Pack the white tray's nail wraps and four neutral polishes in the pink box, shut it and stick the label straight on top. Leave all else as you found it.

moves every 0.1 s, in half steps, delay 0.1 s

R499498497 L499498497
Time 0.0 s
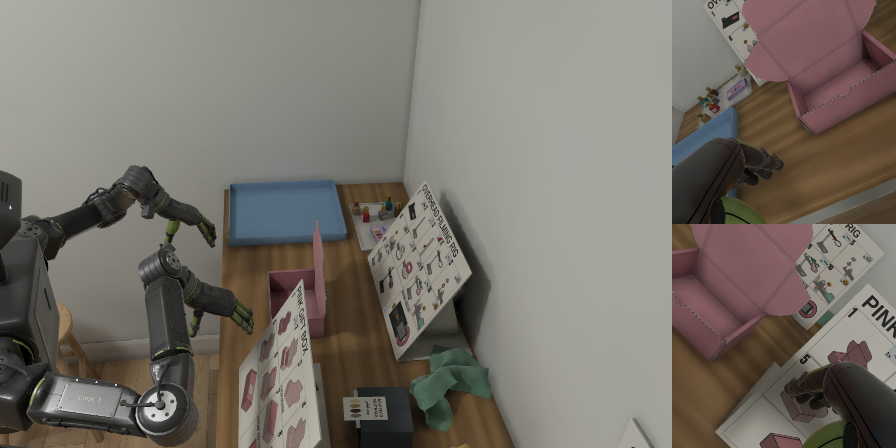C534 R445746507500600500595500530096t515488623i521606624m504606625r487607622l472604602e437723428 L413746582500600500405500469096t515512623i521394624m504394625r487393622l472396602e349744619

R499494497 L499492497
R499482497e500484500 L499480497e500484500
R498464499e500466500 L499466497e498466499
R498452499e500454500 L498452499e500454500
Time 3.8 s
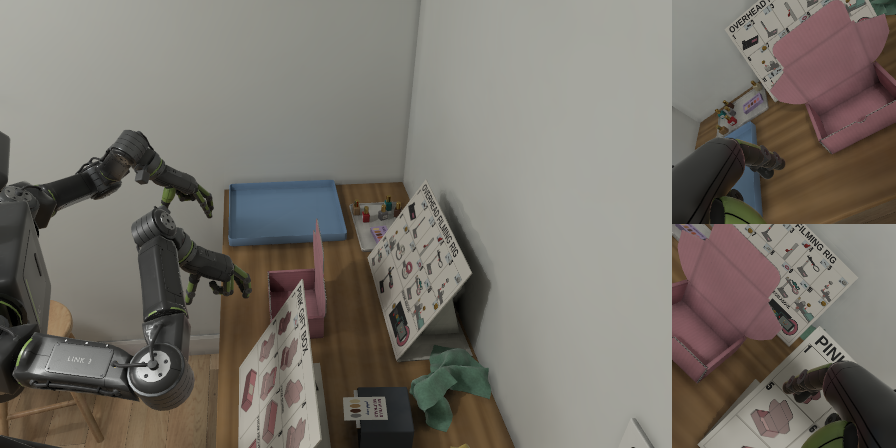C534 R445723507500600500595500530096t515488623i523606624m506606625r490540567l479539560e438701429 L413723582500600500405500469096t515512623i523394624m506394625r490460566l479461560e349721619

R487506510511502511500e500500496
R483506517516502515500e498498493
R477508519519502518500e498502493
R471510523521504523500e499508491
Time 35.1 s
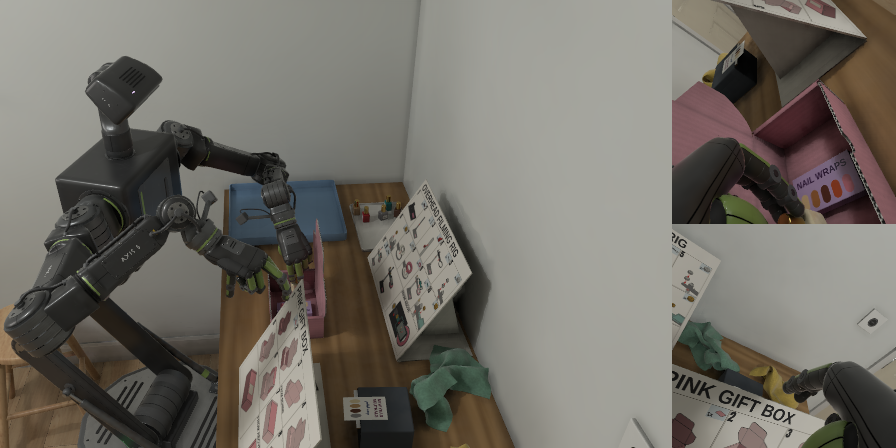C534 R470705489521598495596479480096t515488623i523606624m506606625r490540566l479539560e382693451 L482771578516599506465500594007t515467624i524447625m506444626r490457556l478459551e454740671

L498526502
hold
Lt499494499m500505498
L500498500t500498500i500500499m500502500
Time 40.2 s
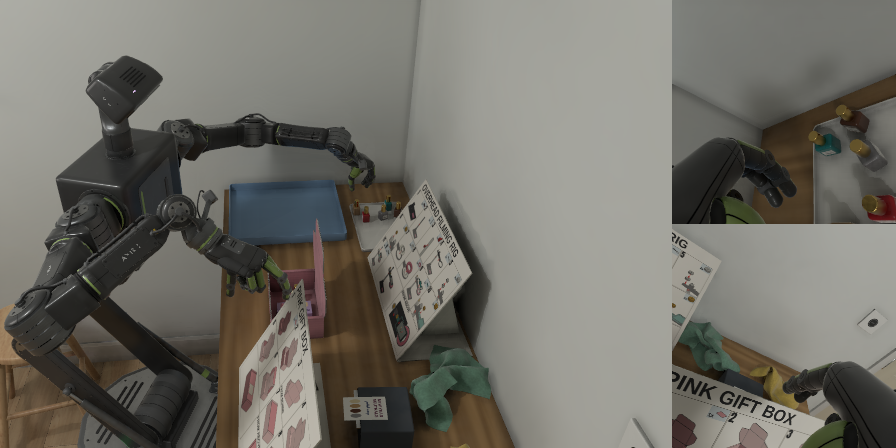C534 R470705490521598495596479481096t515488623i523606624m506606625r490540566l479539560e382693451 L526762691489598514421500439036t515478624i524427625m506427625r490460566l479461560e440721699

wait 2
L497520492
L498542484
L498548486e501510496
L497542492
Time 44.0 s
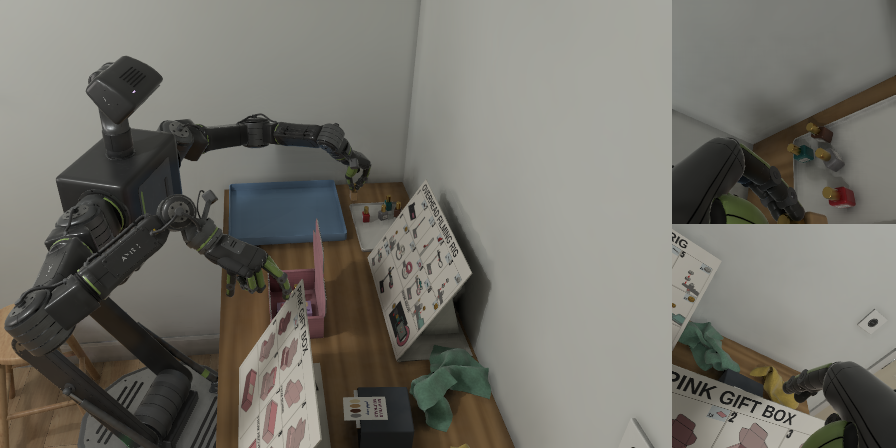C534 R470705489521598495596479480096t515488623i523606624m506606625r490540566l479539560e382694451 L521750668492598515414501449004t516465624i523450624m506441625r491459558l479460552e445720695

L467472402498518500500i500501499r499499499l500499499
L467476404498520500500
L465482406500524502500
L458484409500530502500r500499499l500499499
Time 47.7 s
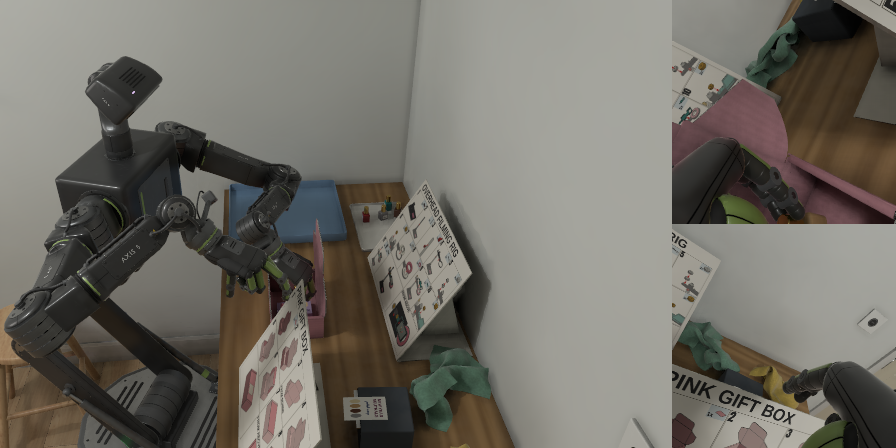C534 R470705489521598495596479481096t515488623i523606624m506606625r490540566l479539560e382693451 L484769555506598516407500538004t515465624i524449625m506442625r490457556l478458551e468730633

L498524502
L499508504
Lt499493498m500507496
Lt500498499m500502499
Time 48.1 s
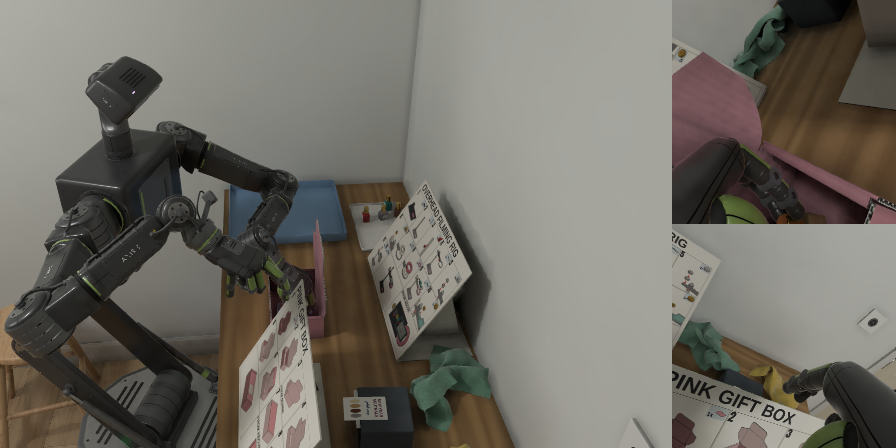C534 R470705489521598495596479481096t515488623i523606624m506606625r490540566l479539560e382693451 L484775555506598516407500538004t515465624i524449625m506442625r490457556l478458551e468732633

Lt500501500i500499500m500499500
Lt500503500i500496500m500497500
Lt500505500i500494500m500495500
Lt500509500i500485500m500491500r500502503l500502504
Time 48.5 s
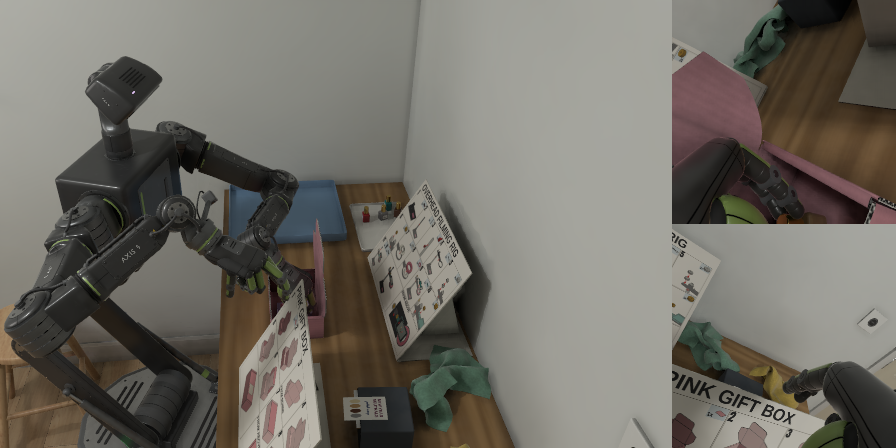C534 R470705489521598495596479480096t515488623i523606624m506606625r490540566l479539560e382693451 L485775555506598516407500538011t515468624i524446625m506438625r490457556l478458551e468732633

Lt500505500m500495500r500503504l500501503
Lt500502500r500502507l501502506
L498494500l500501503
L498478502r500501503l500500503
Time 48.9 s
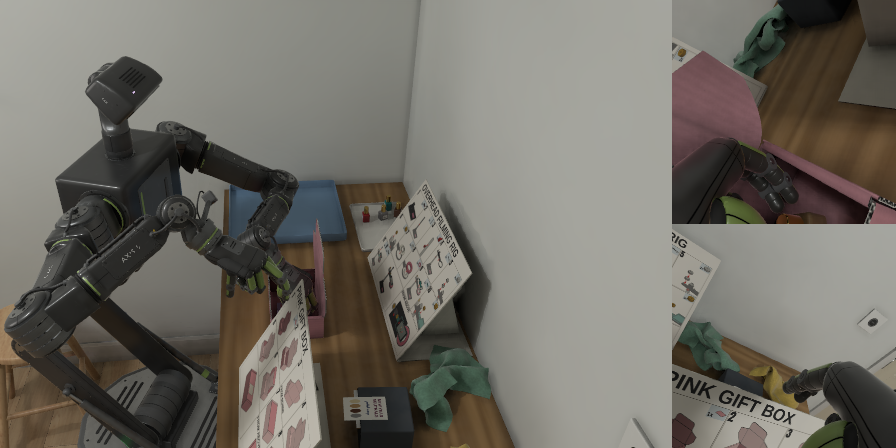C534 R470705489521598495596479481096t515488623i523606624m506606625r490540566l479539560e382693451 L484775555506598516407500538025t515473624i524433625m506433625r490460563l479460556e468732633

L499458504r500500502l500500502
L499428504r500500502e513462494
L497406508500502500500r500500502l501501502e518448498
L492408533500510500500
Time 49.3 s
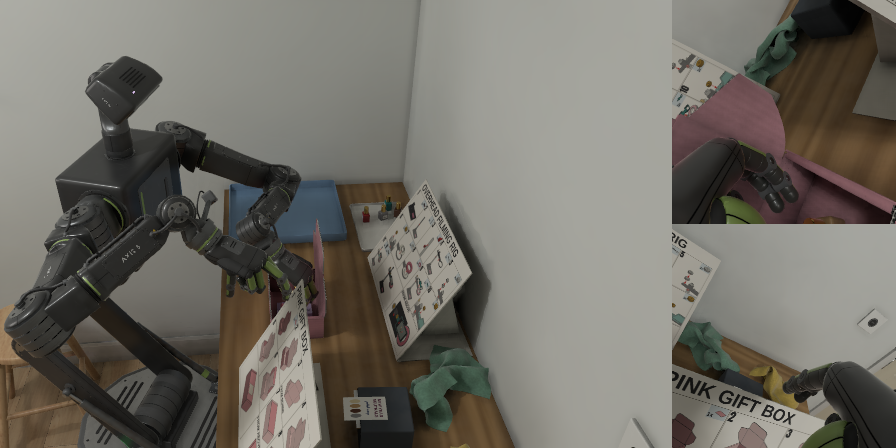C534 R470705489521598495596479481096t515488623i523606624m506606625r490540566l479539560e382693451 L484760555507598516408500538025t515473624i524433625m506433625r490460565l479461559e470725633

L486424562500520500500
L481436583500528500500
L478444592500532500500
L478448594502532500500
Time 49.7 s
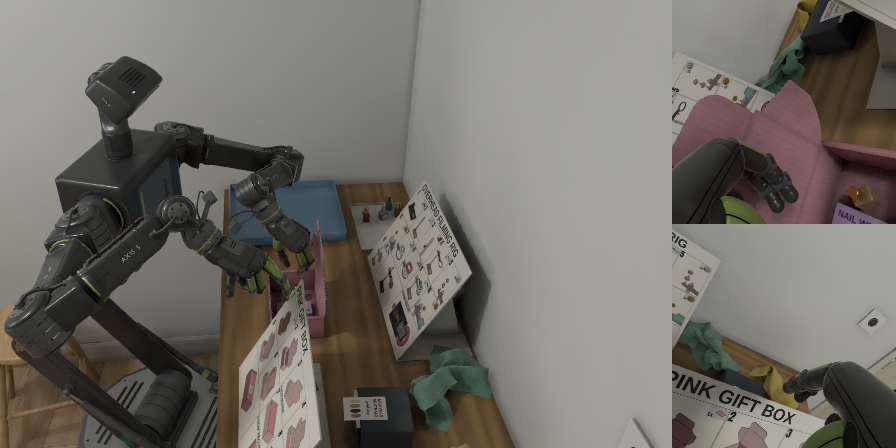C534 R470705489521598495596479481096t515488623i523606624m506606625r490540566l479539560e382693451 L481746572510598514417501555025t515473624i524433625m506433625r490460566l479461559e471719652

L482450589502532502500
L493456586500526502500
L509466586500516502500
L531482583e455482589
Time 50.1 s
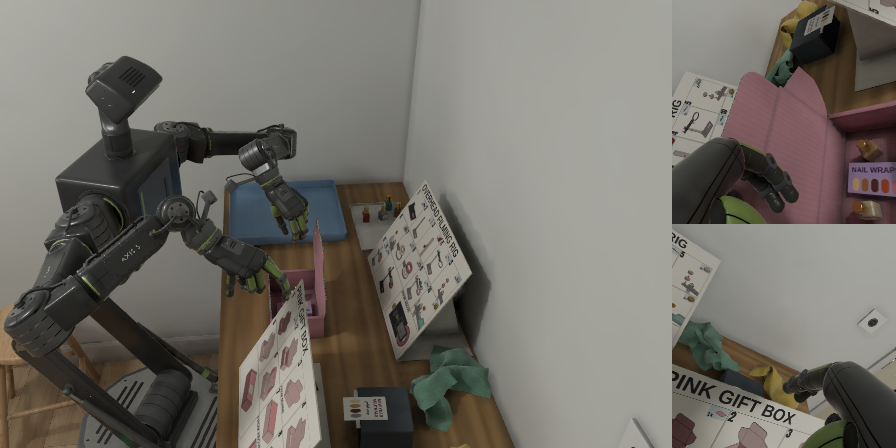C534 R470705489521598496596479480096t515488623i523606624m506606625r490540566l479539560e382693451 L480736591513598513429500570025t515473624i524433625m506433625r490460566l479461559e464714674

L553494578500496500500
L568502574500486500500
L580508570500480500500
L584514567500478500500
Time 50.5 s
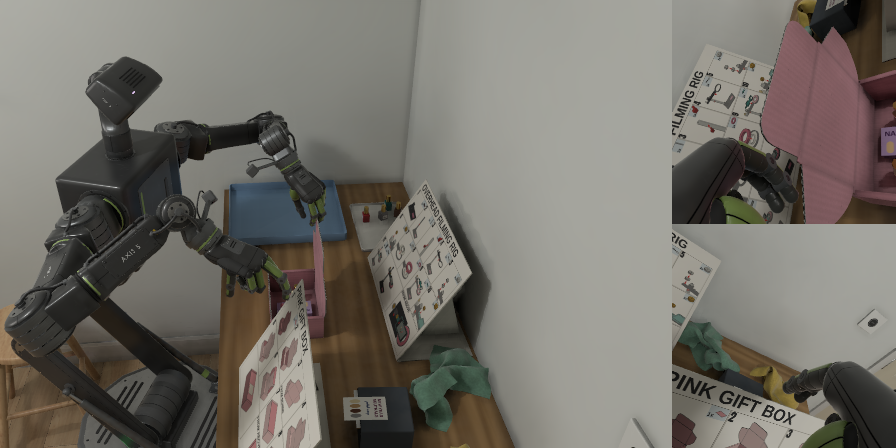C534 R470705489521598495596479481096t515488623i523606624m506606625r490540566l479539560e382694451 L494737607511598514423500564025t515473624i524433625m506433625r490460566l479461559e455713687

L583518565500478500500
L579518566500478498500
L576518569500480498500i500499500
L570520573500484498500t500495499i500501500m500502499r500499499l500500499
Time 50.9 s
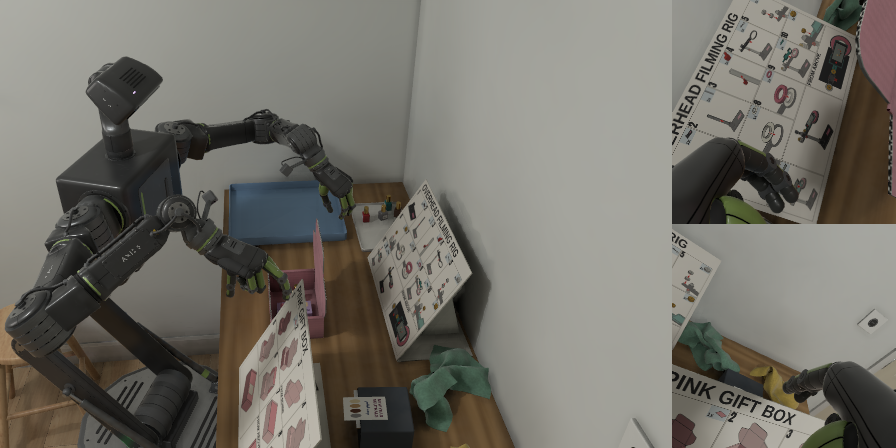C534 R470705489521598495596479481096t515488623i523606624m506606625r490540566l479539560e382694451 L512741622508598515414500551025t515473624i524433625m506433625r490460566l479461559e451714691

L563524576500490498500t500501500i500499500m500499500r500499500l500500501
L555526581l500500501e477496523
L548526586t500504501i500498501m500497501r500500501e475494524
L546528591500502500500e476498519
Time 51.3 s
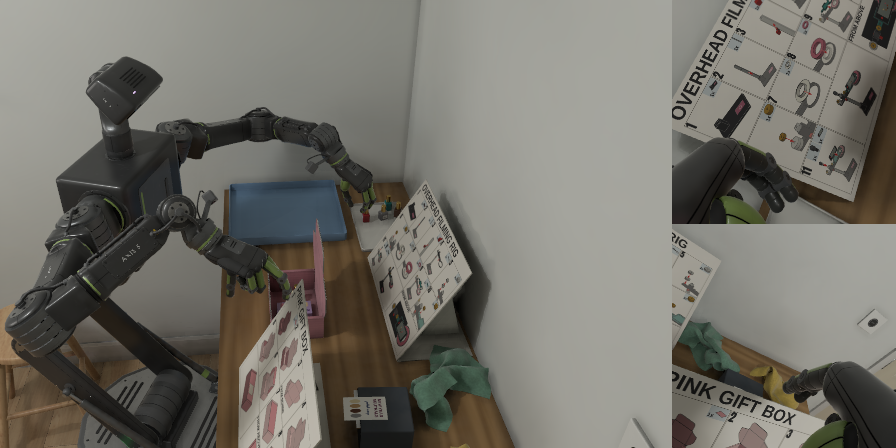C534 R470705489521598495596479481096t515488623i523606624m506606625r490540566l479539560e382693451 L525747640508598515412500547027t515474624i524432625m506432625r490459566l479461560e446714696

L544532589500504500500t500503500i500498500m500498500
L544534585500504498500t500502500
L542534585500504498500t500503500i500498500m500498500
L540530587502504498500
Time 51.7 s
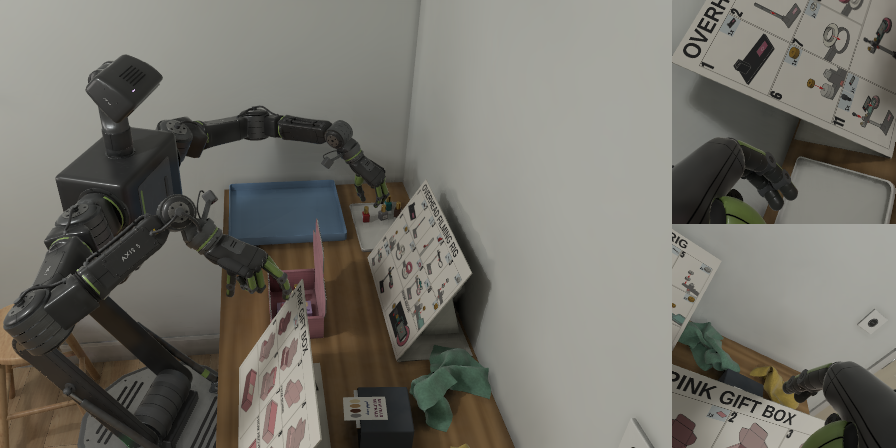C534 R470705490521598495596479481096t515488623i523606624m506606625r490540566l479539560e382693451 L535755660508599515413500550031t515477624i524430625m506430625r490459566l479461560e443715698

L540528589502504498500t500502500i500498500m500498500
L542530589500504500500m500498500
L541528583500504500500
L527516549
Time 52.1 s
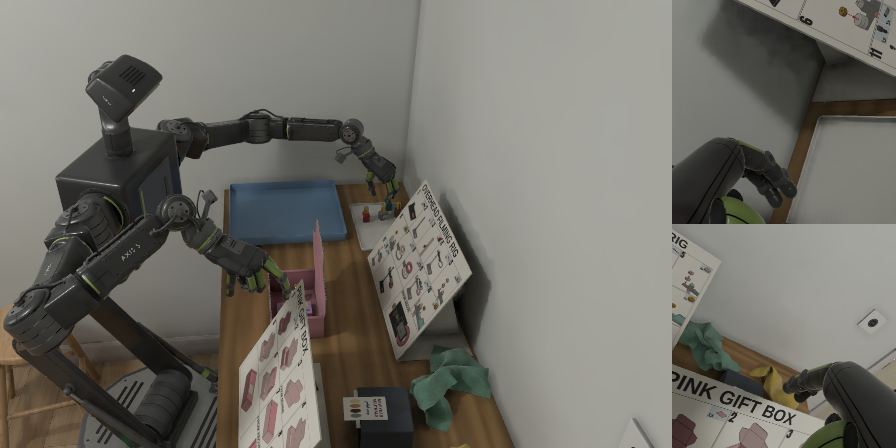C534 R470705490521598495596479481096t515488623i523606624m506606625r490540566l479539560e382693451 L545762679509599514415500552035t515478624i524428625m506428625r490459566l479461560e447717694

L506504515502502498500
L498496500
hold
L498500498
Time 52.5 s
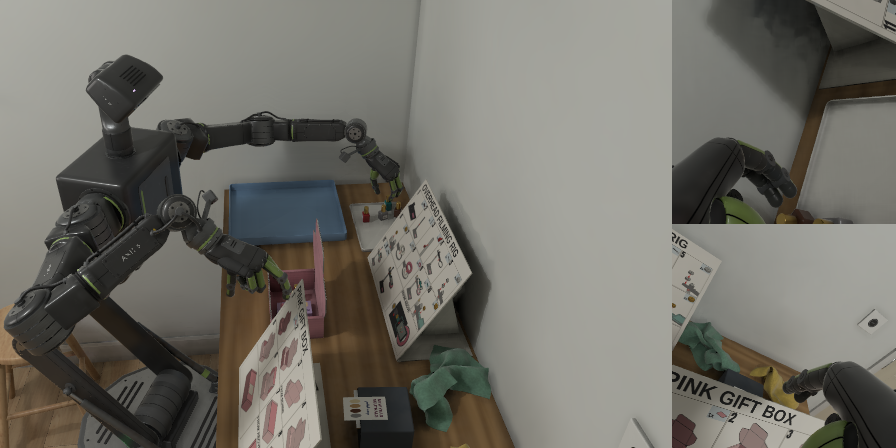C534 R470705490521598495596479481096t515488623i523606624m506606625r490540566l479539560e381693451 L546763682510598515415500553035t515478624i524428625m506428625r490459566l479461560e448717693

L498520498
L498540500
L498544502
L498538502
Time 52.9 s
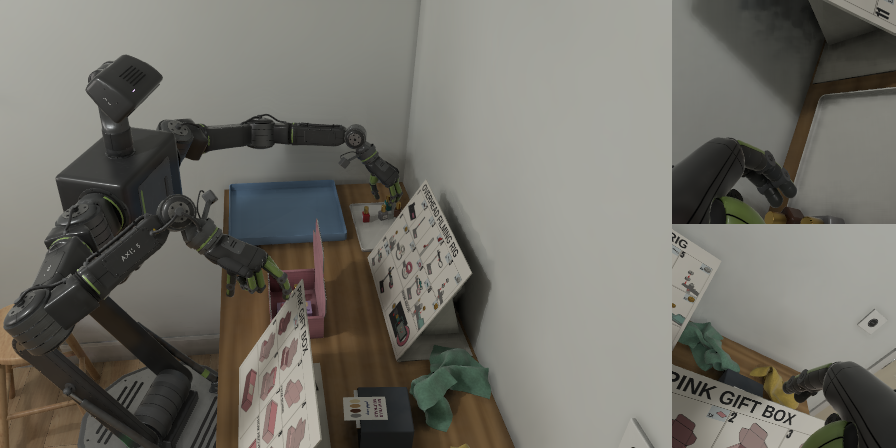C534 R470705490521598495596479481096t515488623i523606624m506606625r490540566l479539560e382693451 L546770682509598515415500553035t515478624i524428625m506428625r490460566l479461560e448720693

L500526500
L500518500
hold
L498500500
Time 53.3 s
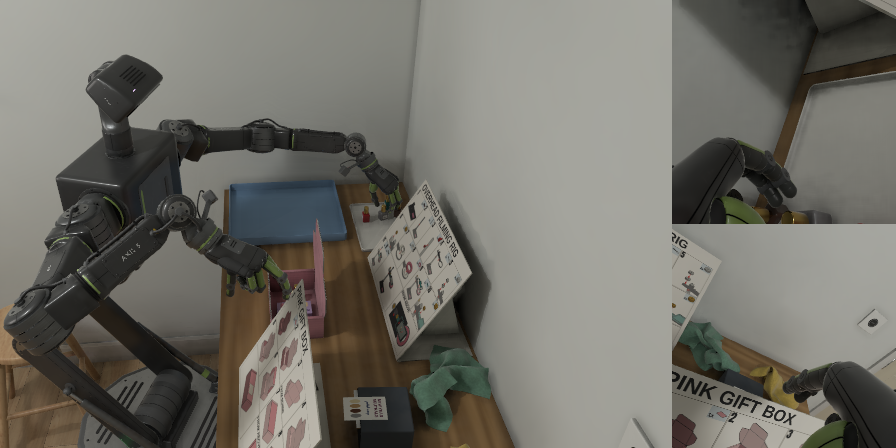C534 R470705490521598495596479481096t515488623i523606624m506606625r490540566l479539560e382693451 L546775682509598515415500553035t515478624i524428625m506428625r490459566l479461560e448722691

Lt500495500i500505500m500505500
hold
Lt500495500i500505500m500505500
Lt500496500i500505500m500505500
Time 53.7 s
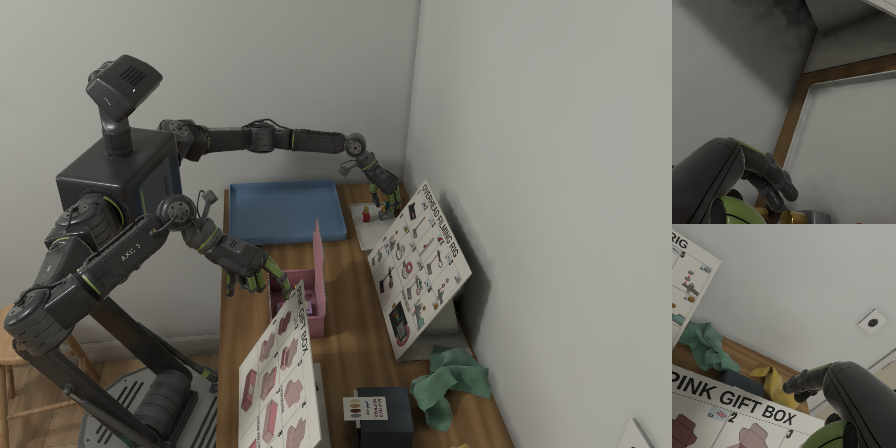C534 R470705490521598495596479481096t515488623i523606624m506606625r490540566l479539560e382693451 L546775682510598515415500553026t515474624i524433625m506432625r490460566l479461560e448722691

Lt500496500i500505500m500505500
Lt500496500i500505500m500505500
Lt500496500i500505500m500505500
Lt500496500i500505500m500505500
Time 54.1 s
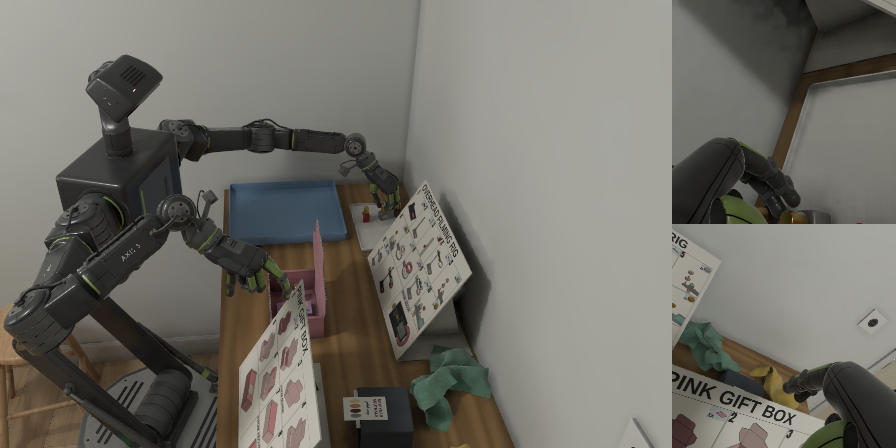C534 R470705490521598495596479481096t515488623i523606624m506606625r490540566l479539560e382693451 L546775682510598515415500553015t515469624i524439625m506439625r490460566l479461560e448722691

Lt500496500i500505500m500505500
Lt500496500i500505500m500505500
L498494498t500501500i500500499m500505500
L498478500m500505500
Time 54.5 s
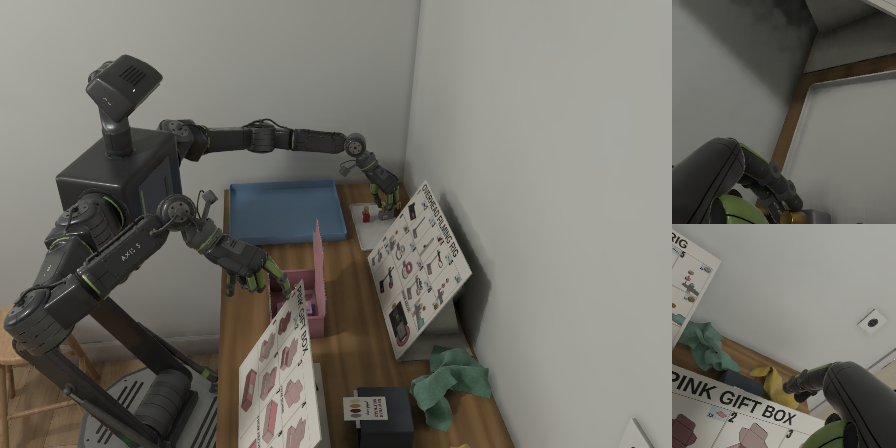C534 R470705490521598495596479481096t515488623i523606624m506606625r490540566l479539560e382693451 L546775682509598515415500553010t515468625i524442626m506444626r490459566l479461560e448722692

L498460500t500494498i499504499m500501499l500500499
L498442498t501487497i499506499m500501498r500500497l500500498e501474510
L496434499t500491498i499505500m500500499l501500497
L498430498t501492498i499505499m500502499r500500497
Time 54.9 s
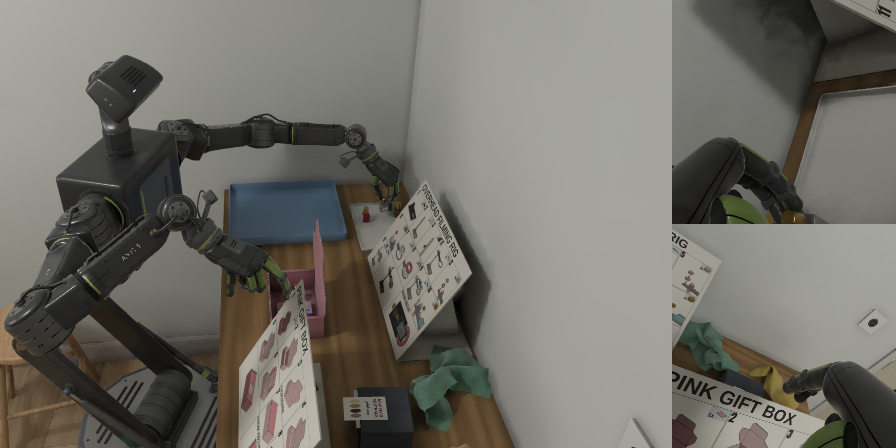C534 R470705490521598495596479481096t515488623i523606624m506606625r490540566l479539560e382693451 L546764682510598515415500553008t515466624i524442626m506444625r490459564l479461558e448717694

L500438498t501492498i499507498m500504498r500500497l501500497
L502462498
L500486500r500500497l500500498
Lt502491498r500500497l500500498
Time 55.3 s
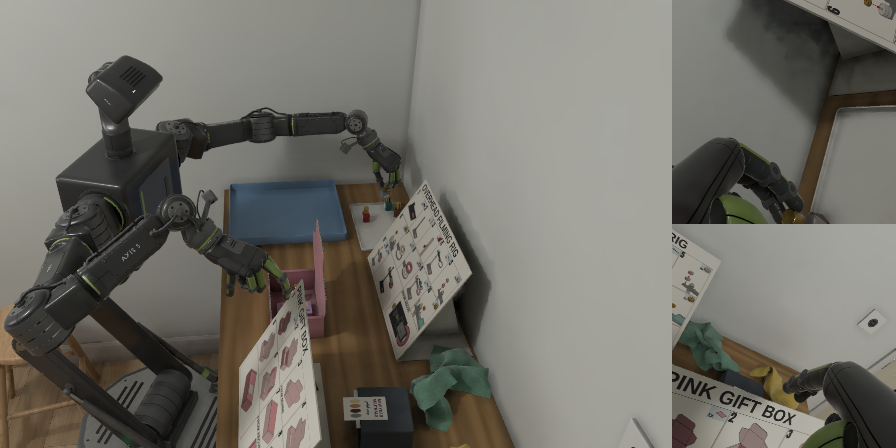C534 R470705490521598495596479481096t515488623i523606624m506606625r490540566l479539560e382693451 L547755682509598515415500553007t515466625i525443626m507445625r491460561l479461555e449714694

Ll500500498
Lr499499498l500499498
hold
L497496496
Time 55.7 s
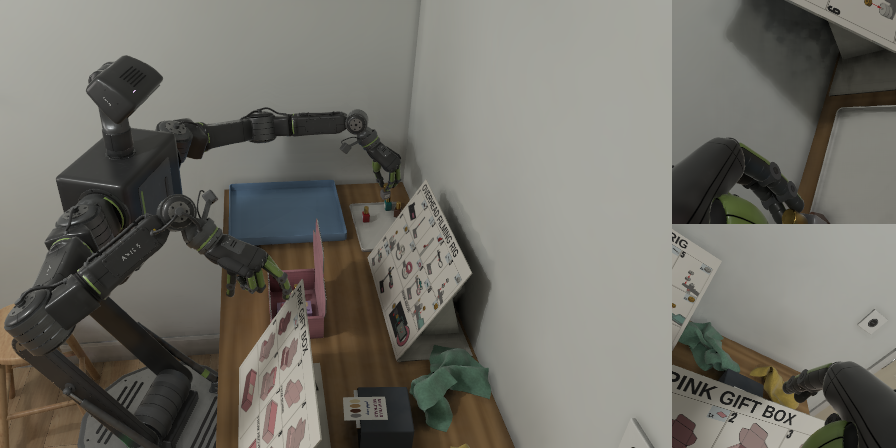C534 R470705490521598495596479481096t515488623i523606624m506606625r490540566l479539560e382693451 L547755682510598515415500553007t515466625i525443626m507445625r490459558l479460553e449714694

Lr500499498l500499499
hold
L496496499t503490497i498507497l500499499
Lr500499499l500499499
L498498500
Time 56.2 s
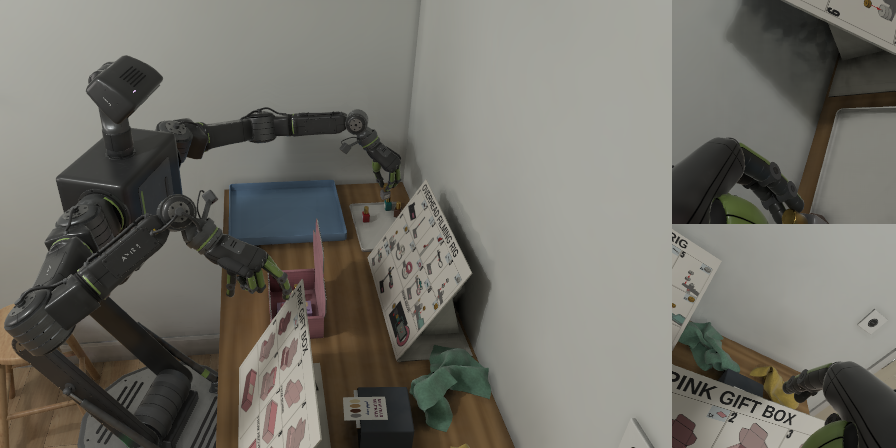C534 R470705490521598495596479481096t515488623i523606624m506606625r490540566l479539560e382693451 L546755681510598515415500553007t515466625i525443626m507445625r490458556l478459551e448714694

L487494478t502489497r500499499
L467488434
L451484408i498508498
L447482402t502488496i498509497
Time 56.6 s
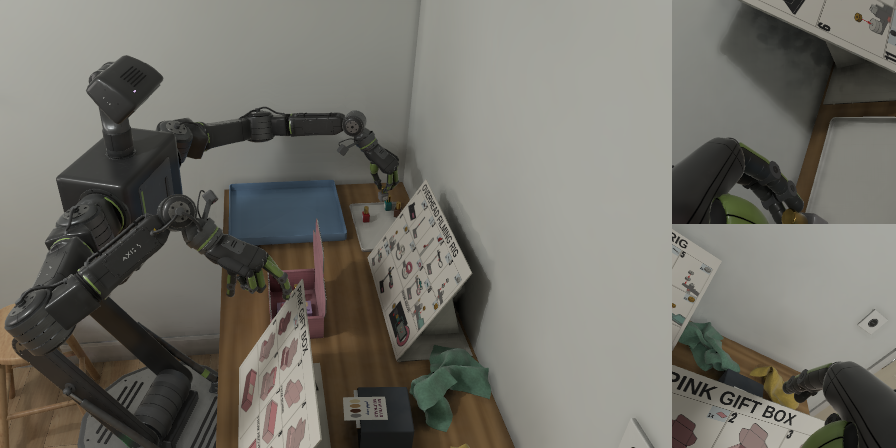C534 R470705490521598495596479481096t515488623i523606624m506606625r490540566l479539560e382693451 L542754672510598515415500553007t515466625i524443626m507445625r490457556l478458551e445714697

L450480402e495492507
L452482401
L452482401
L451484404
